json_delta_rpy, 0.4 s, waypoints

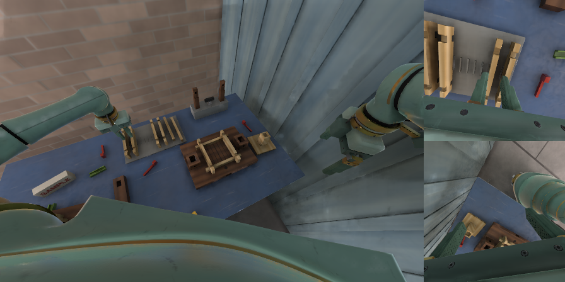R 363 -279 262, 0 1 -100, -98 17 0, 110. L 415 453 96, 0 0 -100, -57 82 0, 23. Base. Camera 117 12 615, 54 9 -84, 17 -99 0

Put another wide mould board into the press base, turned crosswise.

{"right": {"position": {"x": 0.1, "y": -0.1, "z": -0.1}}, "left": {"position": {"x": -3.4, "y": 35.8, "z": -16.6}, "rotation": {"roll": 0.1, "pitch": 0.0, "yaw": 0.0}}, "base": {"forward": 0.3, "left": 0.0, "turn_left": 0.0}}
